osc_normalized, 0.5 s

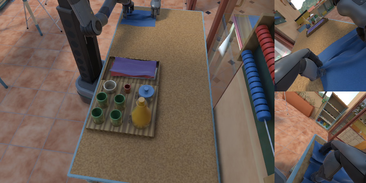R 175 208 16, 0 1 -100, -13 99 1, 73, tips 18 3 124, 28 92 125, 6 93 125, -13 40 67. L 357 257 25, 1 1 -100, -35 94 0, 0, tips 23 -39 123, 24 -55 123, 6 -49 120, -13 -40 67. Base. Camera 736 -952 836, -22 54 -81, 92 39 0

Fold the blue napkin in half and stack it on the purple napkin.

[0.000, 0.000, 0.000, 0.000, 0.000, 0.000, -0.59, 0.000, 0.000, 0.000, 0.000, 0.000, 0.000, 0.000, 0.000, 0.000, 0.000, 0.000, 0.000, 0.002, 0.004, 0.159, 0.036, -0.090, -0.049, 1.00, 0.000, 0.000, 0.000, 0.000, 0.000, 0.000, 0.000, 0.000, 0.000, 0.000, 0.000, 0.000, 0.000, 0.000, 0.000]
